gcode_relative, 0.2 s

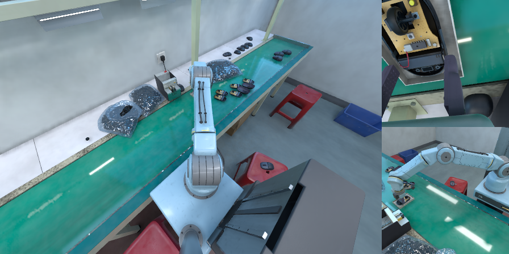R 566 -465 35, 0 0 -100, 3 100 0, 58. Base. Head -44 55. Camera -8 134 732, 41 -40 -82, -69 -72 0

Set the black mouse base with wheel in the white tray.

G91 G1 X-3.5 Y0.5 Z17.9
